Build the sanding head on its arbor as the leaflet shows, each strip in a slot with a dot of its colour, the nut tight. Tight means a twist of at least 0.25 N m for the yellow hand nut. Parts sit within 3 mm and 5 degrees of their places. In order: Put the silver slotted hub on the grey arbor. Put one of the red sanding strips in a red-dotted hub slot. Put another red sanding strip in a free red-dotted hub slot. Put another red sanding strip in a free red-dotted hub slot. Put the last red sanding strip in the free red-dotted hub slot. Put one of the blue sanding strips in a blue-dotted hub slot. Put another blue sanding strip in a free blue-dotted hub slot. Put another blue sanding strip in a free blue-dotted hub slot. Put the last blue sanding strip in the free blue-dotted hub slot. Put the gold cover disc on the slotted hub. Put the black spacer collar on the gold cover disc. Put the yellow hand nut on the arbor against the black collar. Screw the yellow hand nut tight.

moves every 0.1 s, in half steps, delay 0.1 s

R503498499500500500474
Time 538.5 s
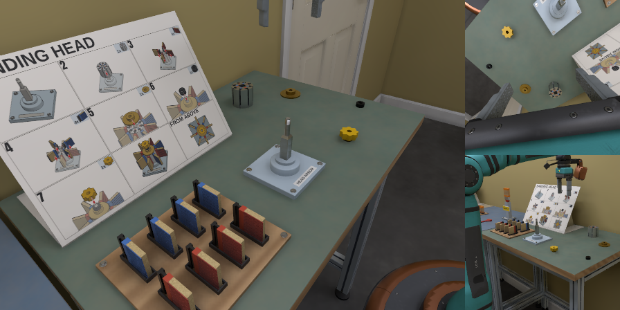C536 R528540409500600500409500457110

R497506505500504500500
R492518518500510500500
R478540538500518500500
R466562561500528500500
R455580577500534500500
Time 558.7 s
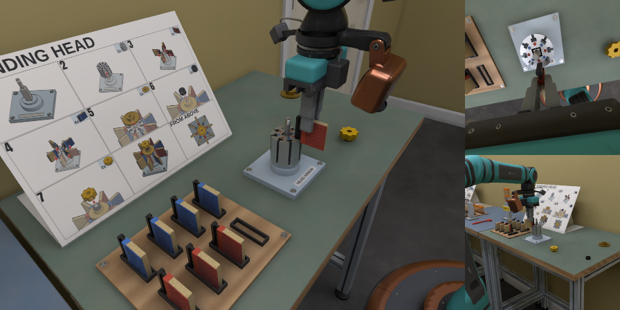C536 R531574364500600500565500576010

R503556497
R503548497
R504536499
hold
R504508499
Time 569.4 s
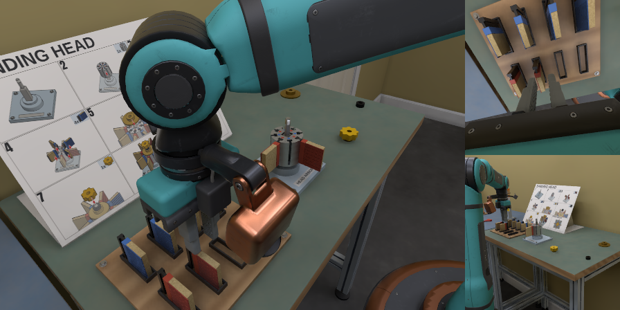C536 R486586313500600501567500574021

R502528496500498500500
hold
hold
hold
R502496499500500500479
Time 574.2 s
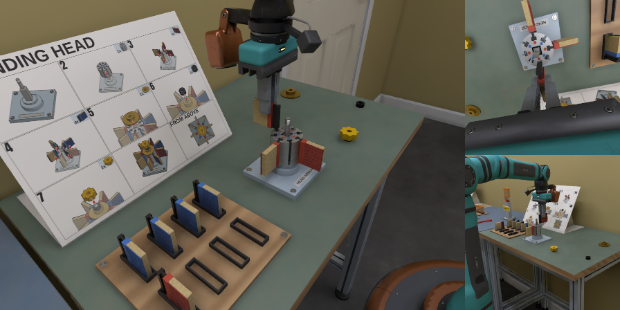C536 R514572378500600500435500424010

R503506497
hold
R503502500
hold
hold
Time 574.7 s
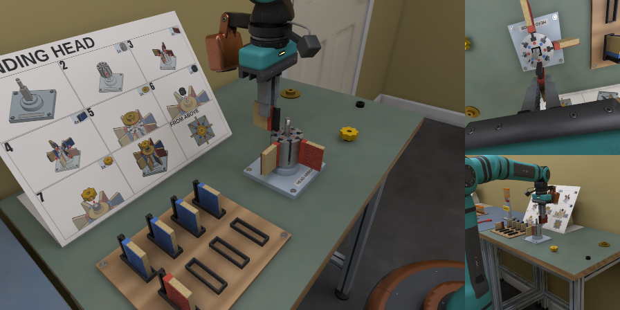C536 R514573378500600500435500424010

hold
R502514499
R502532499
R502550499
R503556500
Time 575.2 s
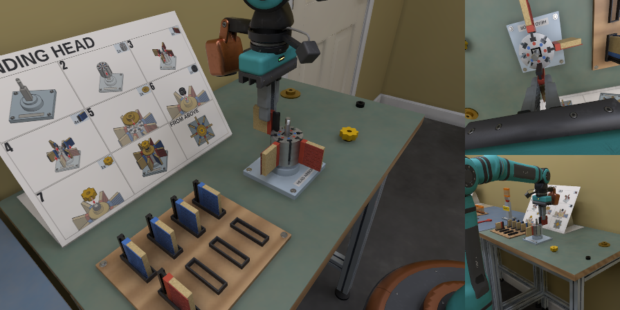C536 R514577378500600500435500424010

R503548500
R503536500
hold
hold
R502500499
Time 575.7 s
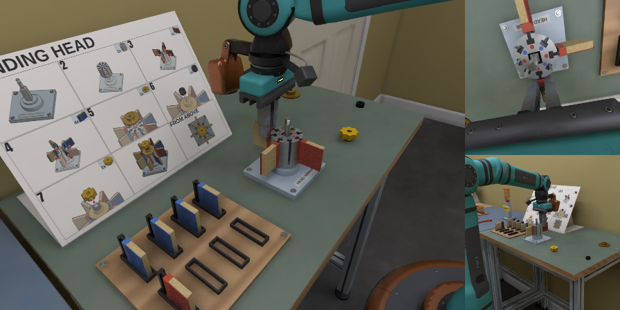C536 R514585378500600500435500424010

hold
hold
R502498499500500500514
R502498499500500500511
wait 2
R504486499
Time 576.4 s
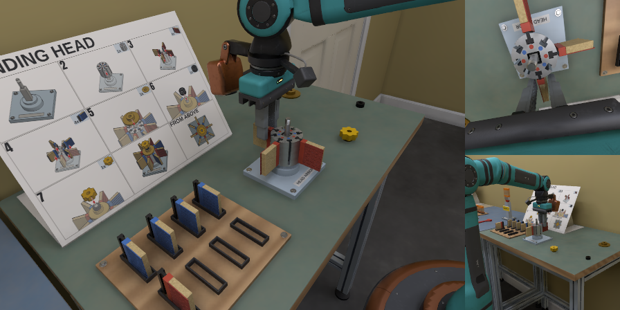C536 R514585378500600500435500424021

R504464499
R496448483501480502500
R481444453501446502500
R466456422500408500500
R456476399500382500500
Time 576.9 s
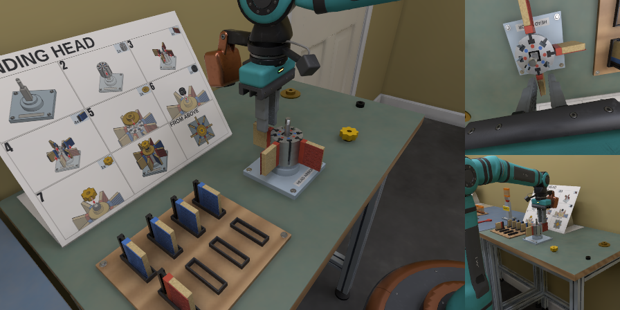C536 R513579376500600500442500418021

R449494389500370500500
R446504383500364500500
R445508382498362500500
R445508382498362500500
R446508383498362499500
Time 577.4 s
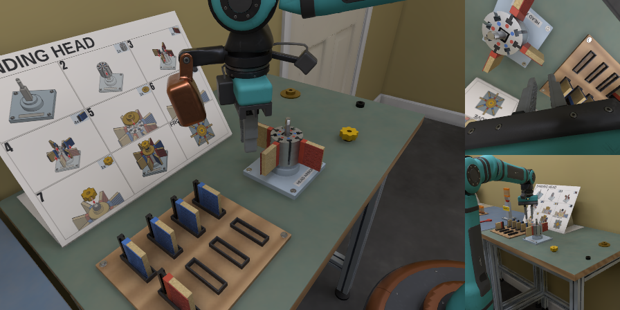C536 R503577355500600501525501403021

R445506383498362499500
R445506382497360500500
R445506383497360500500
R446506383498362501500
R447506383498362501500
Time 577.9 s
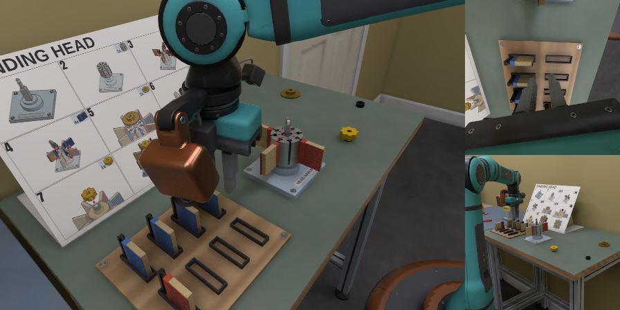C536 R492579332500600500594500466021

R448508385498364500500
R448510388498368500500
R455524401500384500500
R465542421500408500500
R478558447499438502500
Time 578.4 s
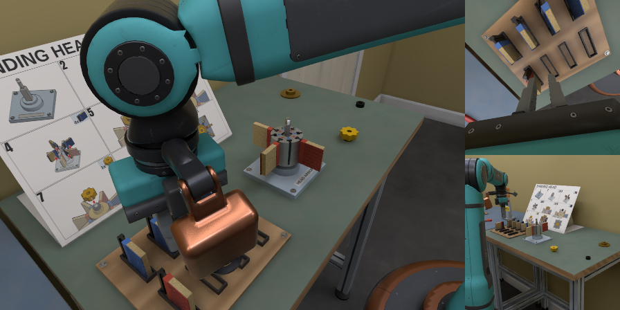C536 R481581309500600500583500555021

R491564471499466502500
R499552487
R503530497
R502510499
hold
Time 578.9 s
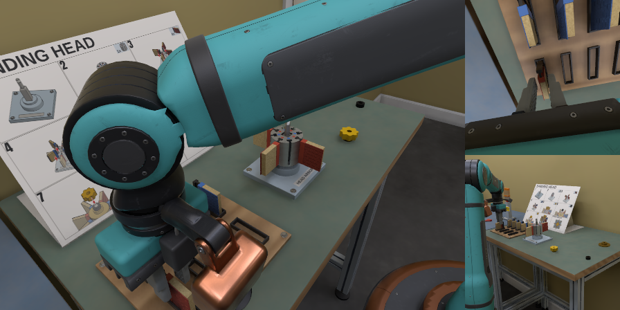C536 R478592302500600500565500576021

hold
hold
R504498499500500500479
hold
hold
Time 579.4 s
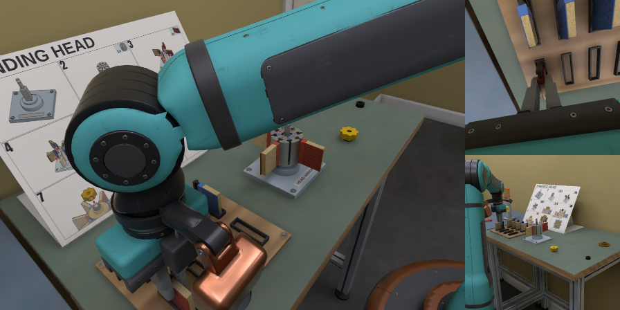C536 R478593302500600500565500576011

R502498499
R502494499
R502474499
R502450499
R503428500
R503420500
R503440500
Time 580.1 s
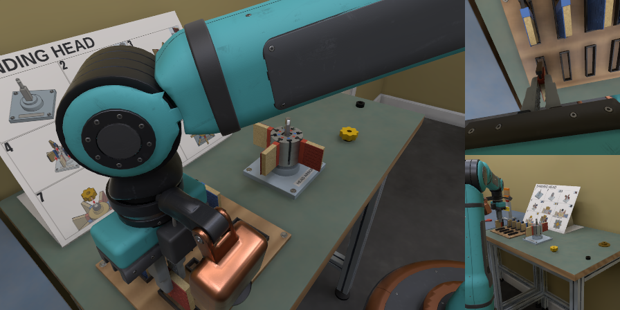C536 R478587302500600500565500576010

R503464500
hold
hold
hold
R509492511500518500500
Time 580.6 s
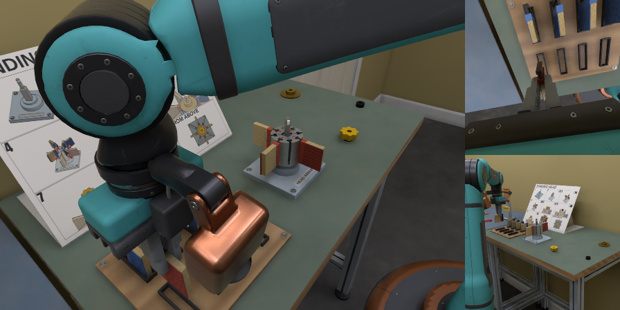C536 R478580303500600500565500576010

R518488524500542500500
R533478543500576500500
R542472557500602500500
R551468567500622500500
R555466572500630500500
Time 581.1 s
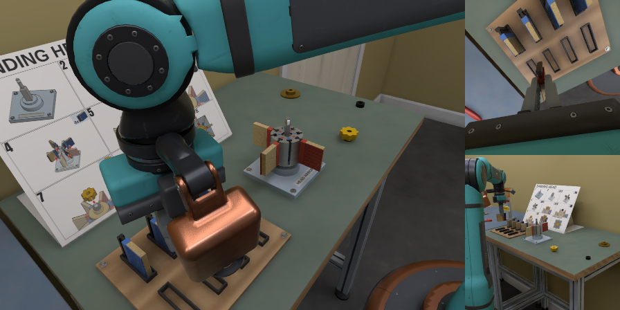C536 R482577309500600500590500543010

R555466576500634500500
R556462577500636500500
R555464577500636500500
R557464576502636500500
R556466576502636499500
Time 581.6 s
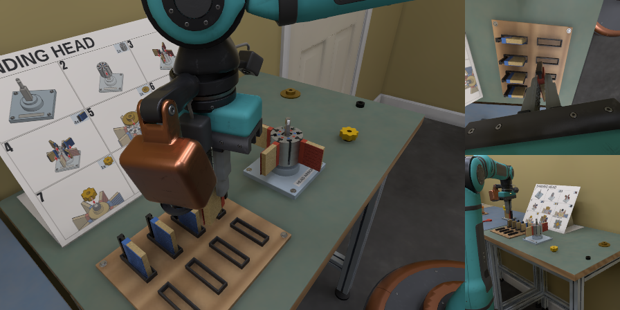C536 R493570325500600499588500453010

R555466576502636499500
R555466575500638500500
R554464576502636501500
R554464576502636501500
R555466576502636498500
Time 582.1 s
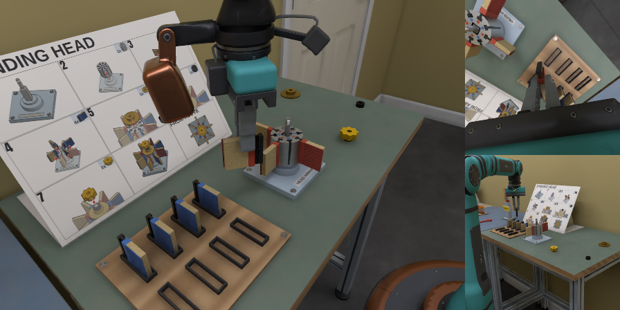C536 R503564340500600499512499401010

R554466576502636498500
R553466576502636500500
R554464576502636499500
R554464577500636500500
R553464576500636500500
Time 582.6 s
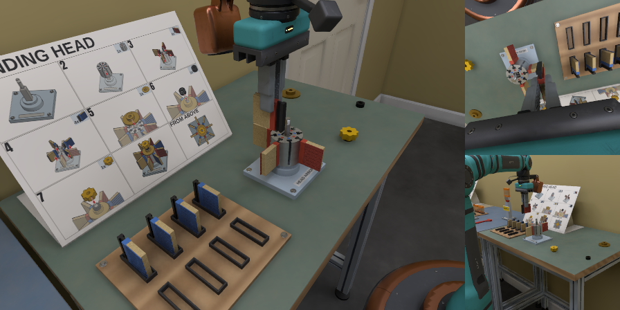C536 R514557356500600500426499433010

R552464577501636498500
R555468575501636498500
R555476575502634499500
R551504570502626498500
R546536561502612498500
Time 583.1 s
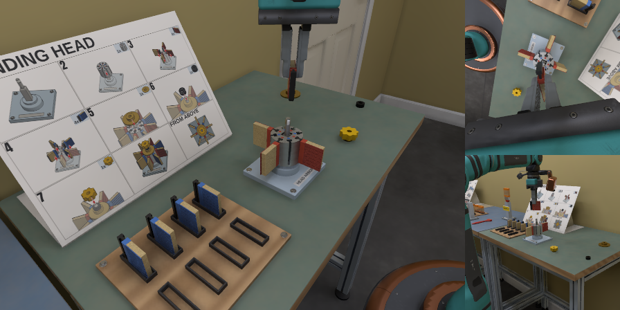C536 R524551371499600499402500521010

R534572544500582500500
R523590529500554500500
R514590515502528499500
R508574507
R504546502
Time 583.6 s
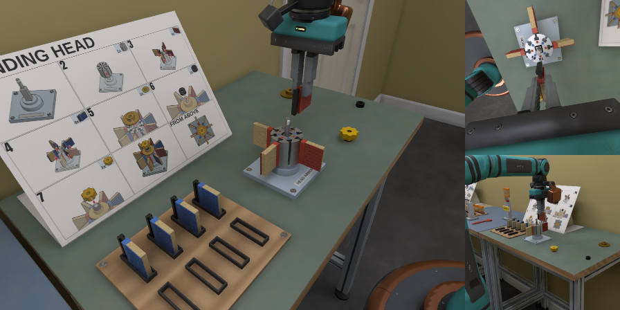C536 R530566379500600500423500564010

R503522500
hold
hold
hold
R502504499498502501500
R502508499
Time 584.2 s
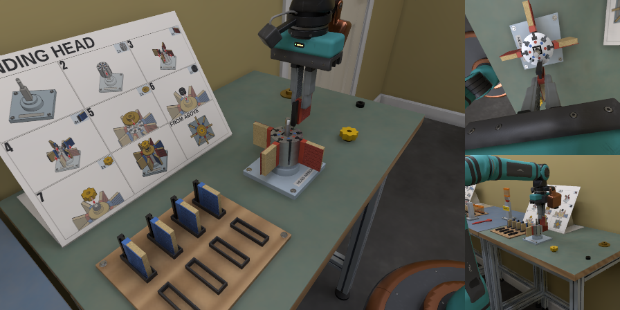C536 R530570379500600500424500565010

R502510499
R502510499
R502508499
R502508499
hold
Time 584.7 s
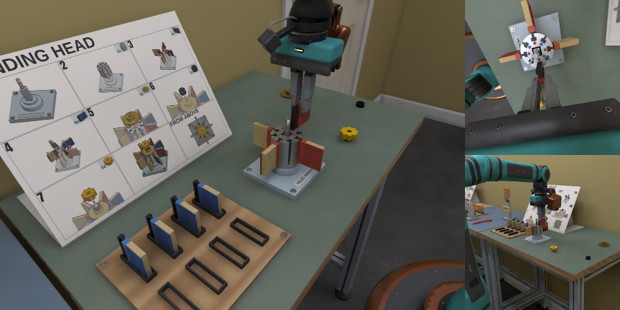C536 R530573379500600500424500565010

hold
hold
hold
R502514499
R502532499
R503550500
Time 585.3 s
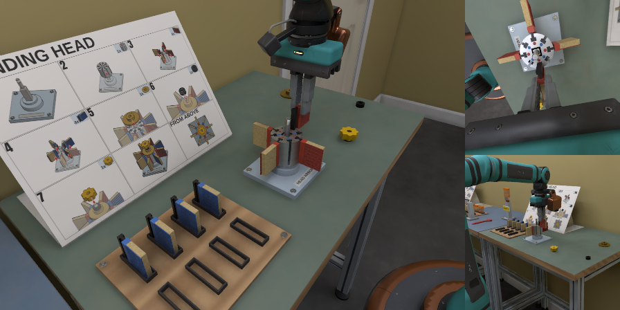C536 R530574379500600500424500565010

R503556500
R503548500
R502534499
R502518499
hold
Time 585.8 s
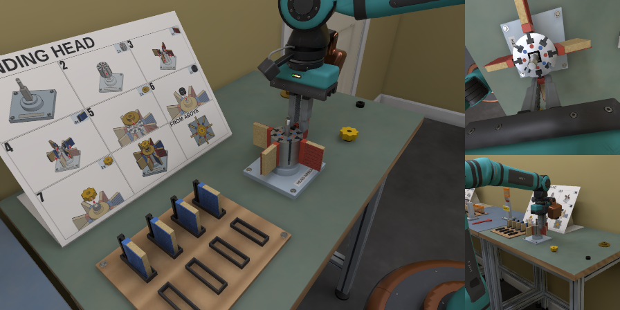C536 R530584379500600499424500565010

hold
hold
R504498499500500500514
R504498499500500500511
hold
R502498499
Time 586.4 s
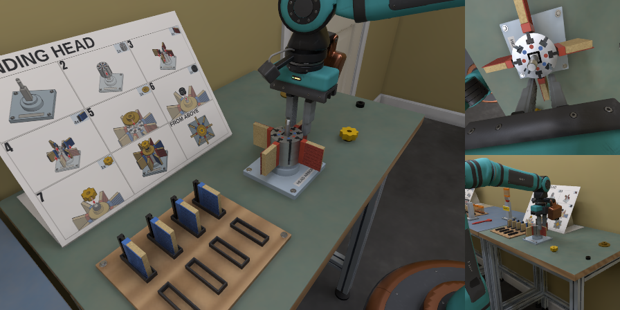C536 R530585379500600499424500565021

R502494499
R502476499
R499454498501492502500
R485442495501462502500
R468442490500426500500
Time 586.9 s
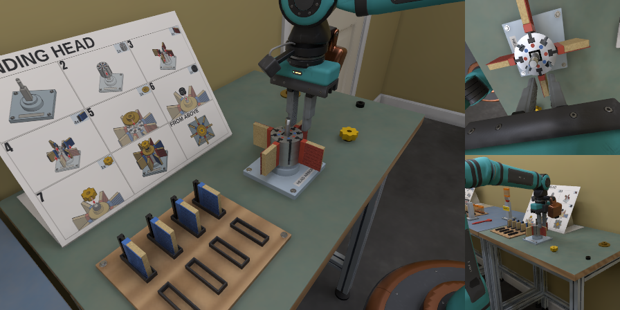C536 R530581379500600500423500564021

R452460487502392499500
R444476485500374500500
R442488485500366500500
R442496486500364500500
R442496485500362502500
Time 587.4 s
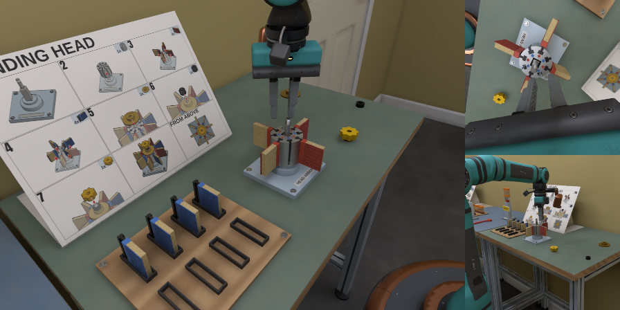C536 R520574377500600500400500493021

R442498484500362502500
R444498483499362502500
R443498481499362502500
R447500478500362500500
R450500475498362501500
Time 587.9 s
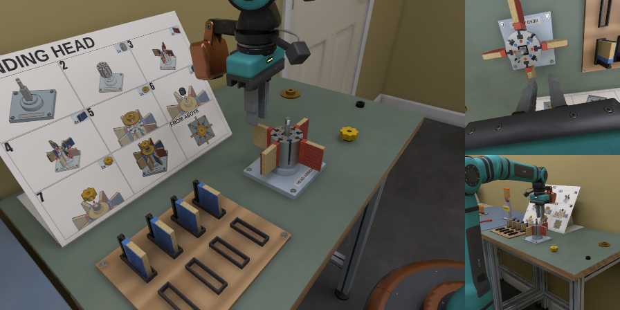C536 R508575374500600500449500414021

R454504468500362500500
R456504466498362500500
R460506462500362502500
R462508458500360502500
R466510452499360502500
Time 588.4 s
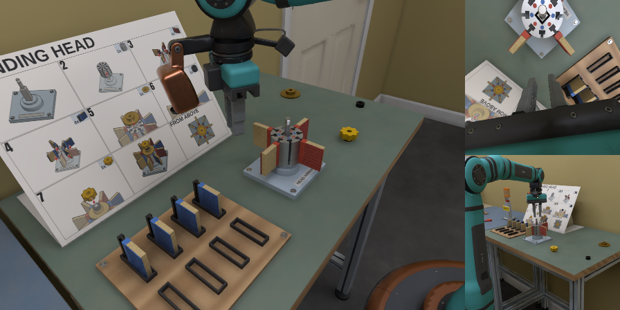C536 R498576368500600500542500409021

R470510448500362500500
R471510445499362499500
R472510446499362498500
R471510445500362500500
R473512445500362500500
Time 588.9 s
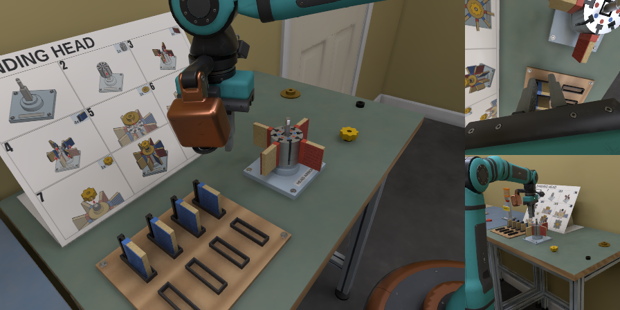C536 R491578357500600500599500484021

R474514446500366500500
R474520448498372500500
R478538457498394499500
R483554468500420500500
R492564481500452500500
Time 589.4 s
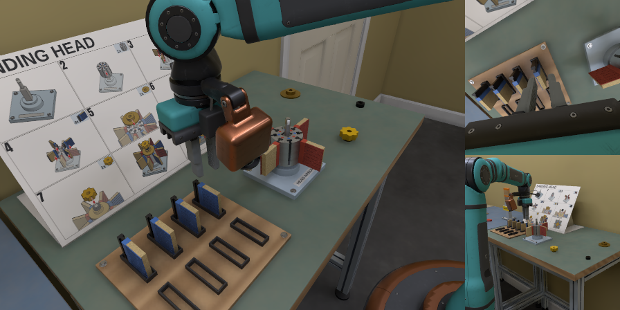C536 R486582348500600500579500561021

R498560490
R502542496
hold
hold
hold
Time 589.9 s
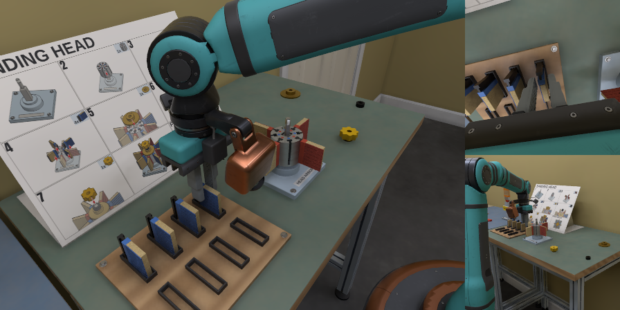C536 R485593346500600500565500576021

hold
R503498500500500500479
hold
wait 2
R502484499
R503462497
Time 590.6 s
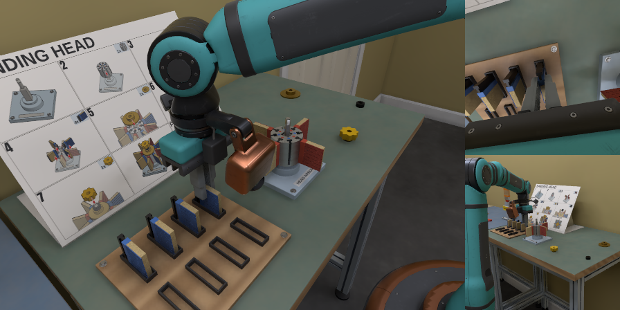C536 R485593346500600500565500576010

R503438497
R503420497
R503426497
R503450497
hold
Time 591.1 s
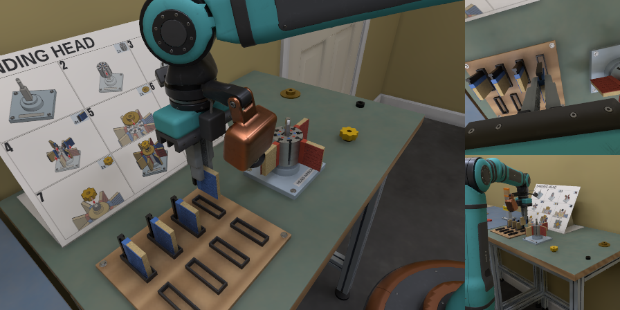C536 R485581346500600500565500576010

hold
hold
hold
R513476502500506500500
R526456509500514500500
R559442523500534500500
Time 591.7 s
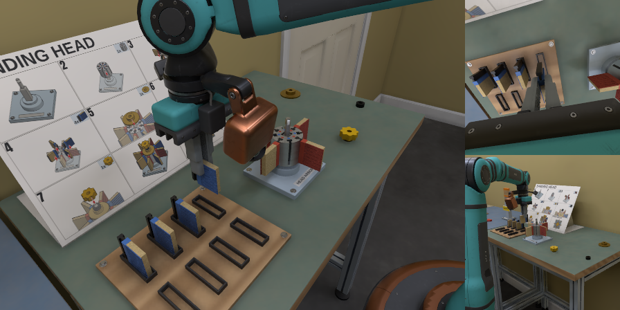C536 R485580346500600500565500576010

R593444535500552500500
R623456545500570500500
R638464552500578500500
R642476552500580500500
R635488549500576500500
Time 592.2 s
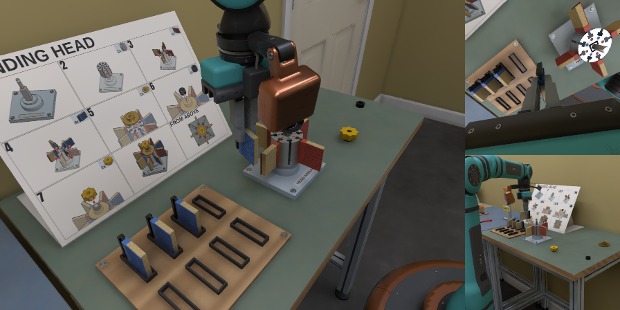C536 R505569354500600499590500543010

R610502539503562499500
R580514527502544499500
R546516515502524498500
hold
R508502501500504500500
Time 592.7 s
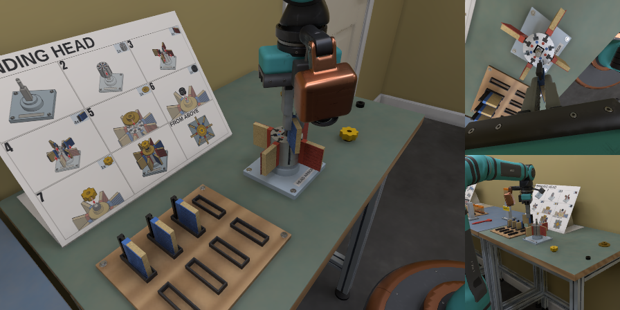C536 R523571360500600500600500509010

hold
hold
hold
R500502498
R500508498
R500510498
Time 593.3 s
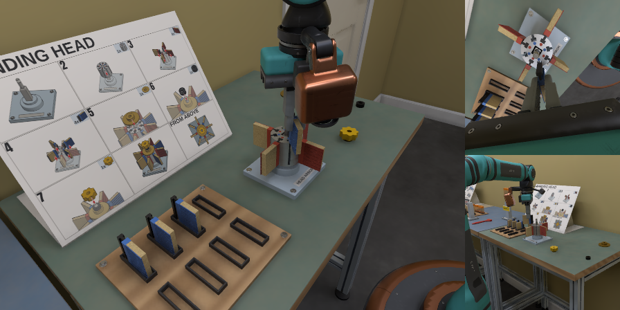C536 R524571360500600500600500508010

R500510498
R502508498
R502506498
R502504500
hold
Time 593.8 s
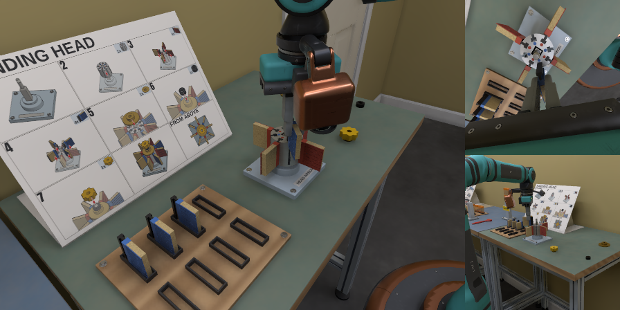C536 R523574360500600500600500508010

hold
R502498498
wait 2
R502514498
R502532500
R502552500
R502558500
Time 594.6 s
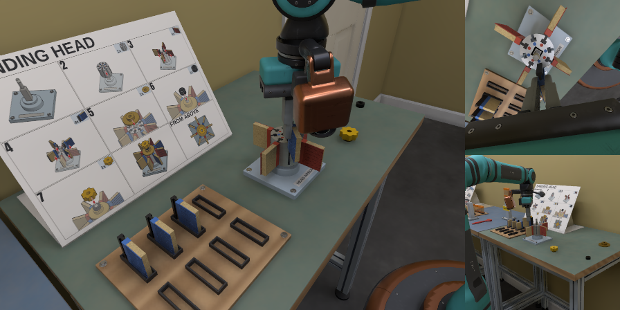C536 R523575360500600500600500508010

R502548498
R502536498
hold
R502508498
hold
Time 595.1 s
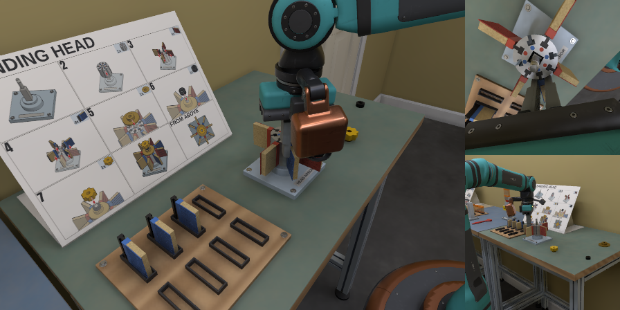C536 R523585360500600500600500508010

hold
R502500498500500500515
R502500498500500500511
hold
hold
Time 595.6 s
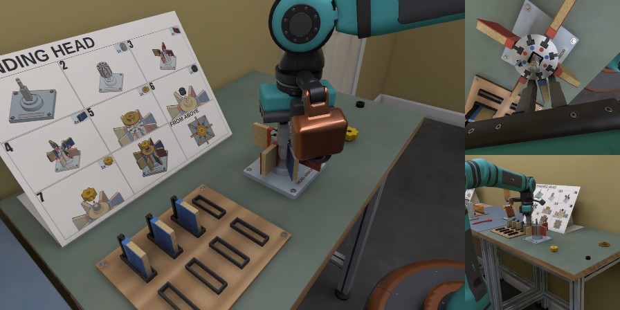C536 R523585360500600500600500508021

R502484498
R502462498
R481448488500490500500
R446446470500474500500
R408462450500456500500
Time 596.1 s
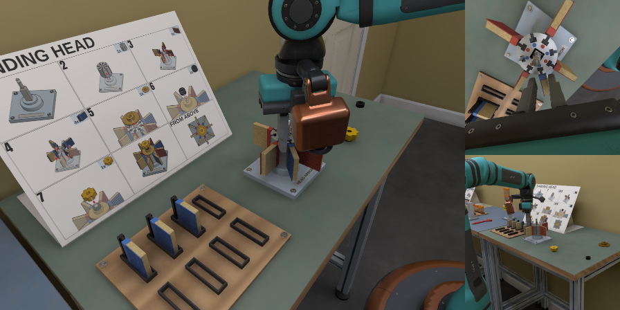C536 R522580359500600500599500510021

R381484437500442500500
R369502430500434500500
R363512427500432500500
R363518426499432502500
R368522428499434502500
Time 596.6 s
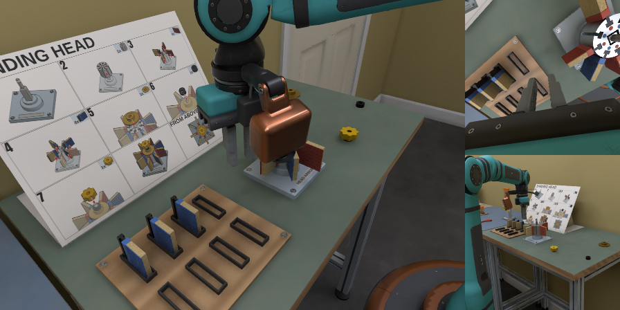C536 R498578347501600501587499549021

R385532438499442502500
R411548452499454502500
R442562469499470501500
R472566483
R491554492
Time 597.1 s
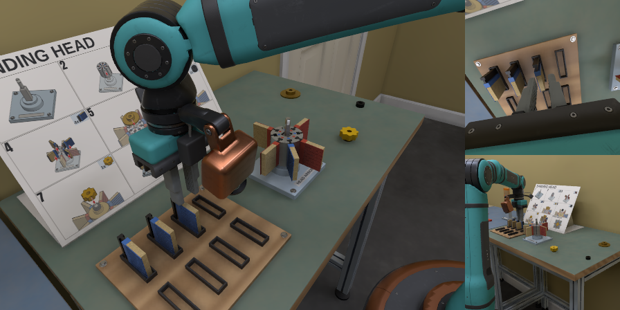C536 R478586337500600500566500575021

R499532496
R502514499500500500500
hold
hold
hold
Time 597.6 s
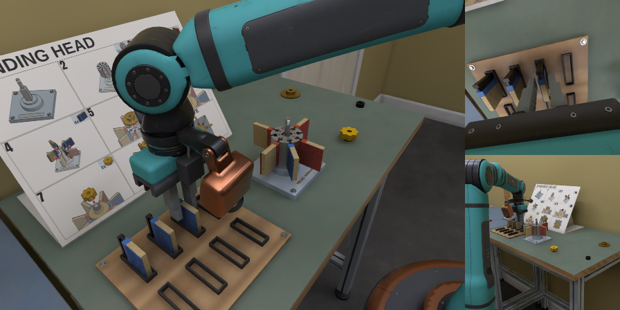C536 R477593336500600500565500576021

R503496500500500500479
hold
hold
hold
R503492497
R503474497
